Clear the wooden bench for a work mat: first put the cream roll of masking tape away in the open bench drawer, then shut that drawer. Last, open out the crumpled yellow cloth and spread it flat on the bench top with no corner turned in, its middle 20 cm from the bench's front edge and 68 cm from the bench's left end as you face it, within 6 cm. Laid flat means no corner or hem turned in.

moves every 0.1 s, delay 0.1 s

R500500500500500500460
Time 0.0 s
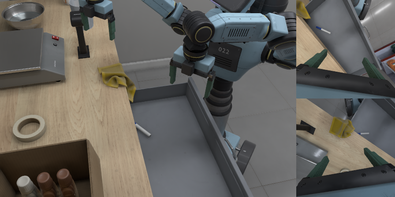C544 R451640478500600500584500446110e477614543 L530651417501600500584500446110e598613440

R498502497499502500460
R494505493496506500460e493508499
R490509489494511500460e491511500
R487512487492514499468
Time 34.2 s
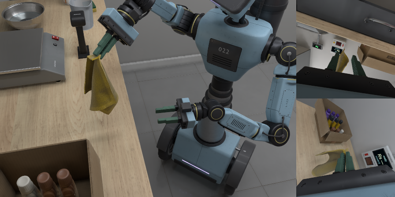C544 R459621417443550435437423496005e480616524 L503691427401494486514505401038e624728434

L482454488492501516500e476490496
L475457484495501516500e469487497
L469463478497500516500e464484498
L464469475498500516500
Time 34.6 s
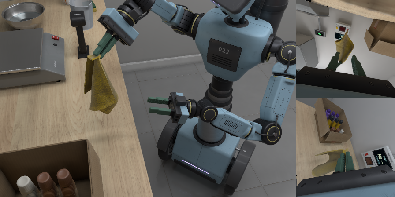C544 R459621417443550435437423496005e480616524 L493672419406469488512500401038e611722432

L462474475498500516500
L464477478499500514500
L469483484499499509500
L475486490500499504500
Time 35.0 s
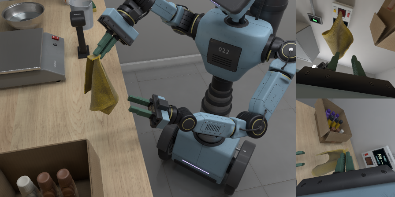C544 R459621417443550435437423496005e480616524 L479662411413452489512500401038e598713433

L477488494
L477488496500500500500e480473499
L478489497e482472499
L482490496
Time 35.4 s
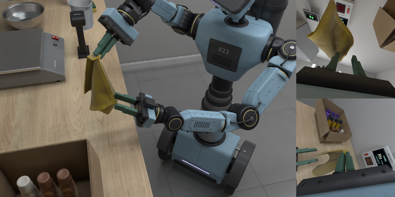C544 R459621417443550435437423496005e480616524 L467656408414450489513500401038e585699433

L490494498
hold
hold
hold
hold
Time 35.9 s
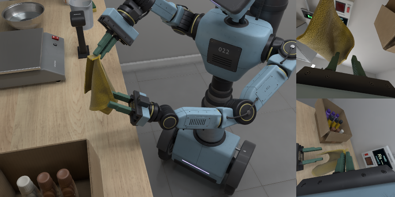C544 R459621417443550435437423496005e480616524 L465654407414450489513500401038e583696434

L500500500
L500500500500500500462
hold
hold
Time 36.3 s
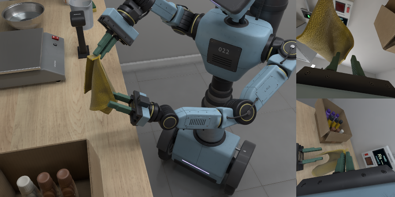C544 R459621417443550435437423496005e480616524 L465654407414450489513500401020e583696434

hold
hold
hold
hold
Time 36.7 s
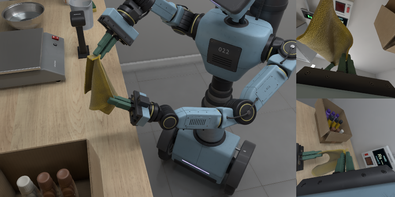C544 R459621417443550435437423496005e480616524 L465654407414450489513500401003e583696434

hold
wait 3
R497501503501500499500 L498500504503501496500
R493503507503501497500 L497500509507501492500
R489504511504502496500 L496500513510502489500
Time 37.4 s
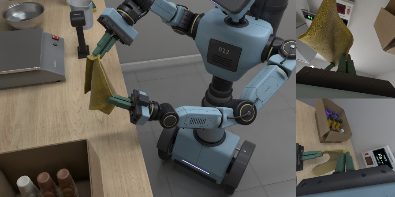C544 R458621418444552435436424495005e480616524 L464654409412454488512502401003e583696434

R487505513505502495500 L496500515511503488500
R487506514506502494500 L496501516512503486500
R486507514506502494500 L495501517512503486500
R485508515505502495500 L495501520512503486500e495493501
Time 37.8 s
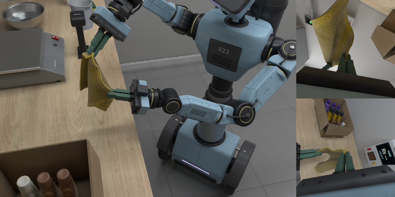C544 R452624424447562442429430491005e478617526 L462655416404477486510519402003e582699436

R483511517505502495500 L494501522512503486500e497485495
R481514519506502494500 L494501523513503486500e496479493
R480516520507502493500 L493502526513503486500e496476493
R479519522509503490500 L493502528513503487500e494473494
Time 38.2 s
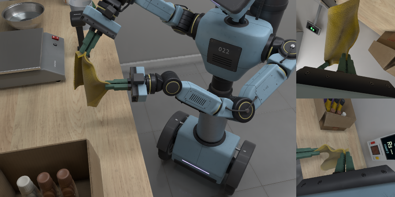C544 R444629432451571449423438487004e475620529 L460655427401500487512535407003e580691434

R478521524511504489500 L493501530514502487500e492472498
R476523525512504488500 L492501532514502487500e492469500
R474526527512504488500 L491501534514502488500e490467503
R472528528511504488500 L491501536515502488500e489467507
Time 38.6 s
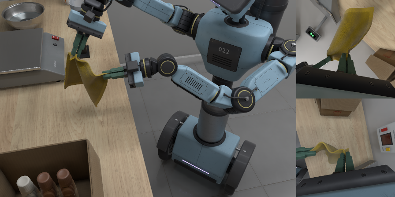C544 R433640443463586465412455483004e473624528 L457656440402520492518551416003e577678434

R472529530511504488500 L491501537515502487500e489466511
R472529530512504488500 L491500538514502488500
R473527528512504489500 L492500536513502488500
R479522522509503491500 L494501529511502490500e493471514
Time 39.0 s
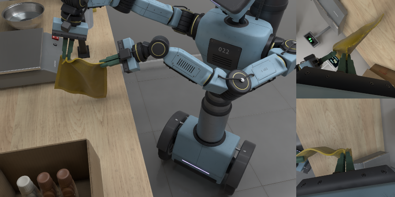C544 R421652456478596482405475482004e471629523 L453656457408539501526563427003e570666442

R485515516507502494500 L496500520508501494500e496474508
R493508508504501497500 L499499509504500497500
R498503502501501499500
hold
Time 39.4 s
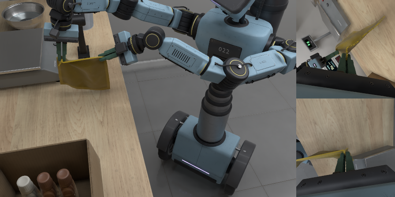C544 R417656461484598489403482483004e472631519 L452656462411544504530567432003e569659444

L500499500
hold
hold
hold
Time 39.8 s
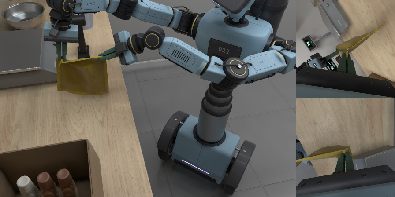C544 R417656461484598489403482483004e472631519 L452656462410544504530567432003e569659444

hold
hold
hold
hold
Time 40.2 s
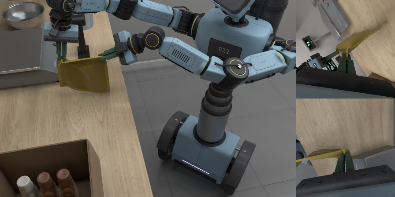C544 R417656461484598489403482483004e472631519 L452656462410544504530567432003e569659444

hold
hold
hold
hold
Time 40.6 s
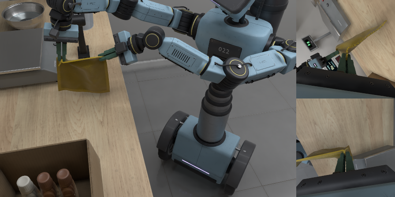C544 R417656461484598488403482483004e472631519 L452656462410544504530567432003e569659444

hold
hold
hold
hold
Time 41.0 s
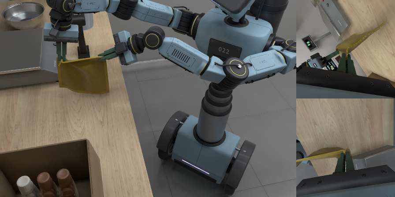C544 R417656461484598488403482483004e471631519 L452656462410544504530567432003e569659444

hold
hold
hold
hold
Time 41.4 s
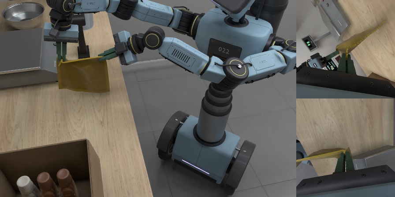C544 R417656461484598489403482483004e471631519 L452656462410544504530567432003e569659444

hold
hold
hold
hold
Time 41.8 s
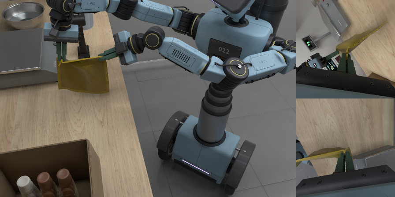C544 R417656461484598489403482483004e471631519 L452656462410544504530567432003e569659444

hold
hold
R502508492 L501509492500500498500
R503518484 L501519483498499496500
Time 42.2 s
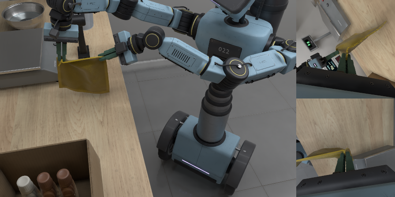C544 R418657460484598488403482483004e471632519 L452657461411545504530566432003e569659444

R503526476499500500500 L501526476497498495500
R503529474 L501528474497498494500
R503529473497500501500 L501529472497498495500
R502528471496499503500 L501529470496497496500
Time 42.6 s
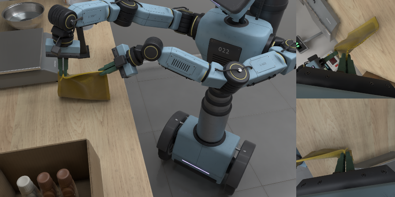C544 R419670448483598486403481483004e472637513 L452669450415552500537561430003e570663442

R501528471495499503500 L501530471496497496500
R502529470495500503500 L501529471496498496500
R502529470495500504500 L501528470496498497500
R502528470494500504500 L502528470496498498500
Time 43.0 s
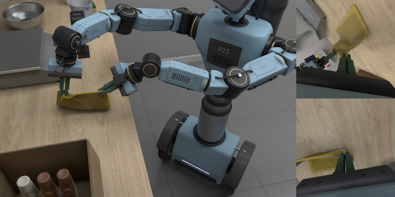C544 R420682435478595480405475484004e472644508 L453682437417556494542554427003e571667440

R501528471494500504500 L502529471496498499500
R501528470493500504500 L501528471497497500500
R501527469493500505500 L501525469496497502500
R501525470492499505500 L502522469496498502500
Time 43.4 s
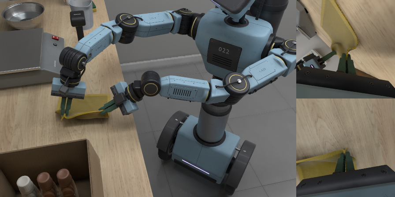C544 R420695422472591471406467487004e474651502 L453694424418555488545550426003e573673438

R501520474493499505500 L502516473496498503500
R501513480494500504500 L501509480497498503500
R501506488 L500503489498499502500
R500502496498500501500
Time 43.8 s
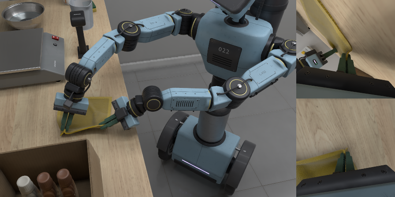C544 R421701413468587463408461489004e476656499 L454699415416551484544549425003e574675438

hold
hold
hold
hold
R500499500500500500523 L500500500500500500525
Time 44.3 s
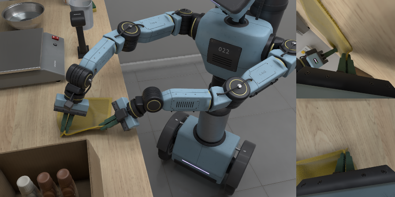C544 R421701413467587462408461490004e475656499 L454699415416551484544549425003e573675438

hold
L500499500
hold
R500498500 L501498500
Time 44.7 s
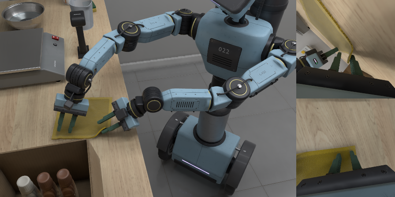C544 R421701413467587462408461490027e475656499 L454698415416551484544549425028e573675438

R501493501 L503495500
R504483502 L509488499
R506471504 L517478499e517499479
R508461508 L524474500
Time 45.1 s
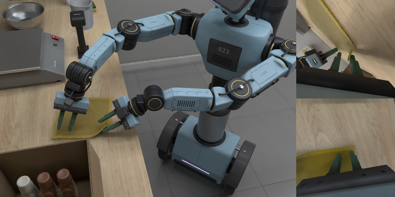C544 R422696414467587462409461490027e475651501 L457695415416551484544549425028e578675432

R509456514 L530476503
R509455518 L533480506
R509456521e495472522 L534484507
R508463519 L530487507
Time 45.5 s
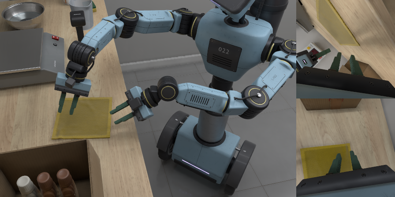C544 R425676420467587462409461490027e472640510 L470685416416551483544549425028e590674420

R506473515 L522491506500501500500
R503484508 L513495503
R501493503 L505499501
hold
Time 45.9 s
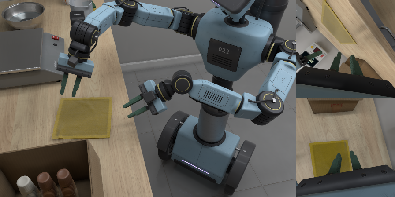C544 R428666426467587462409461490027e472635515 L479681418416551484544549425028e596674417

hold
hold
L500500500
hold
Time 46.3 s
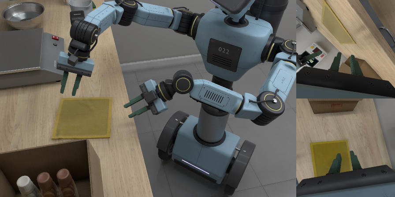C544 R428666426467587462408461490027e472635515 L478681418416551484544549425028e596674417

hold
hold
hold
hold
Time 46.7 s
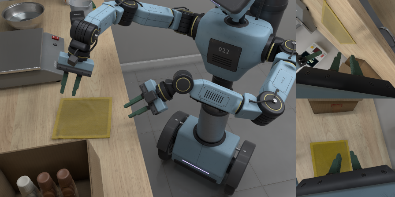C544 R428666426467587462408461490027e472635515 L478681418416551484544549425028e596674417

done
